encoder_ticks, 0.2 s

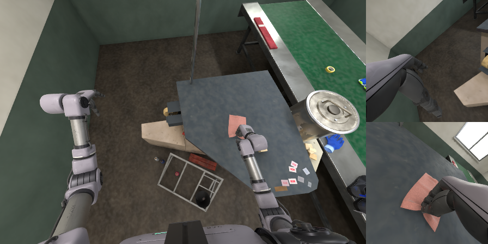R joints -14 21 100 9 -51 20, 410 -402 1017, 0 0 -100, 98 -20 0, 0, tips 15 39 126, 21 50 126, 5 48 126, -11 47 122, -28 48 109. L joints 26 26 93 25 -82 1, 592 425 1236, 0 0 -100, -100 0 0, 96, tips 15 12 123, 26 -105 124, 5 -106 125, -16 -106 122, -40 -102 103. Torso joints 746. Base. Camera 216 -5 1833, 36 -3 -93, -9 -100 0
1894,2284,3190,2145,1470,2275,0,15,39,126,21,50,126,5,48,126,-11,47,122,-28,48,109,2345,2341,3111,2338,1114,2065,96,15,12,123,26,-105,124,5,-106,125,-16,-106,122,-40,-102,103,746,0,0,2048

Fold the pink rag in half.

1917,2298,3208,2159,1433,2277,0,17,56,120,20,42,122,5,44,124,-11,47,122,-29,48,109,2345,2341,3111,2338,1113,2065,96,15,12,123,26,-105,124,5,-106,125,-16,-106,122,-40,-102,103,746,0,0,2048
